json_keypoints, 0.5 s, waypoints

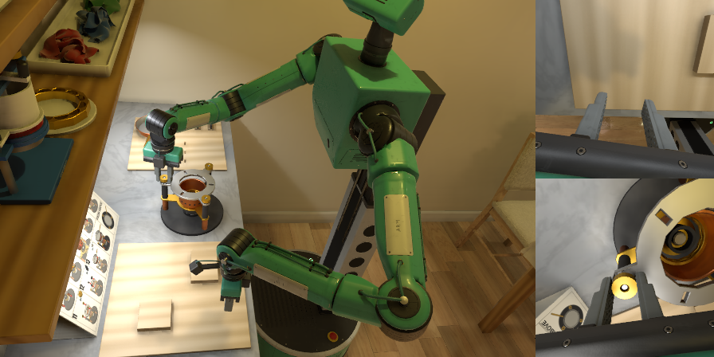R 626 -6 155, 0 0 -100, -96 29 0, 26. L 445 409 101, 0 0 -100, -17 -99 0, 42. Base. Camera 562 965 1015, -21 -73 -65, -98 15 14
{"right": {"points": [626.5, -5.8, 274.9, 648.3, -12.7, 154.8, 603.8, 0.6, 155.0]}, "left": {"points": [445.1, 408.4, 220.6, 439.8, 378.4, 100.5, 450.3, 439.4, 100.8]}, "base": [0.0, 0.0, 0.000]}

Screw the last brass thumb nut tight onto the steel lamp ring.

{"right": {"points": [625.2, -6.0, 277.0, 654.0, -15.3, 156.9, 595.1, 2.5, 157.1]}, "left": {"points": [445.0, 408.2, 220.8, 439.7, 378.3, 100.6, 450.1, 439.3, 100.9]}}
